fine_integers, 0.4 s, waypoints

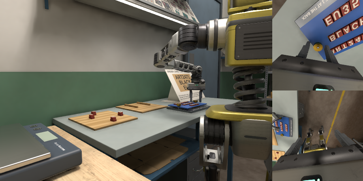R 383 -128 374, 0 0 -100, 0 -100 0, 110. L 484 212 44, 0 0 -100, -28 96 0, 50. Base. Camera -746 151 227, 92 38 -9, 38 -93 -2
38257,-12833,37359,-31409,21,6,11000,48385,21219,4360,-4504,31038,46,4978,0,0,0

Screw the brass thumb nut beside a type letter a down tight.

38247,-12840,37356,-31409,22,5,11000,48347,21310,5070,-4394,31071,27,5029,-3,7,3
